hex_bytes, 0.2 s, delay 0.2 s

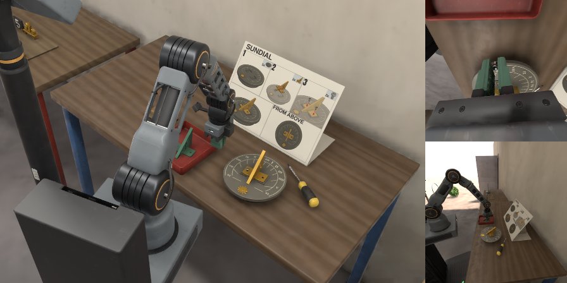R 50 1030 1130, 0 100 1, 53 -1 85, 10. Base. Camera 1982, 2 67 74, 100 -3 0

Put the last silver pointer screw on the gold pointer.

590803780800800800EDA800800800
